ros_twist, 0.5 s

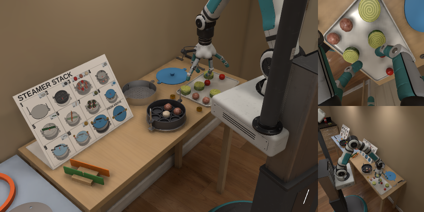R 498 -41 994, 1 -5 -100, 23 -97 5, 158, tips 0 -119 127, 25 -8 147, 67 93 131, -67 93 131, -25 -8 147. Base. Camera -522 874 1763, 68 -44 -58, -55 -83 -2

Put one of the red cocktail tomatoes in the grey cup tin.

twist: {linear: {x: 0.044, y: -0.100, z: -0.096}, angular: {x: -0.01, y: 0.01, z: 0.22}}
gripper: {position: 0.158}
thumb: {thumb_x: 0.000, thumb_y: 0.000, thumb_z: 0.000}
index: {index_x: 0.000, index_y: 0.000, index_z: 0.000}
middle: {middle_x: 0.000, middle_y: 0.000, middle_z: 0.000}
ring: {ring_x: 0.000, ring_y: 0.000, ring_z: 0.000}
little: {little_x: 0.000, little_y: 0.000, little_z: 0.000}
cmd_vel: {linear: {x: 0.000, y: 0.000}, angular: {z: 0.000}}
